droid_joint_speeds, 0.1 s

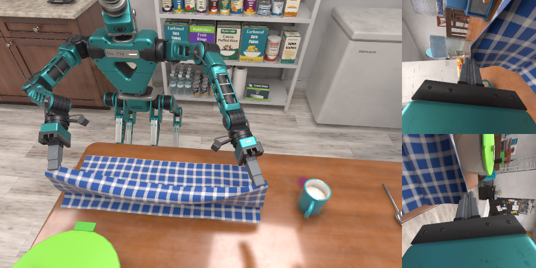R joints 80 14 -66 71 30 -56 138, 717 -23 165, 88 22 -42, 41 8 91, 2. L joints -61 146 4 48 164 3 81, 723 576 167, 88 35 -32, -32 -5 -94, 2. Torso joints 12. Camera 1164 449 761, -72 -6 -69, -9 100 1

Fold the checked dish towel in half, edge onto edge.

[-0.08, 0.27, 0.10, 0.63, 0.30, -0.48, -0.04, 1.00, 0.52, -0.43, 0.12, 0.61, -0.35, -0.24, -0.26, 1.00, 0.000]
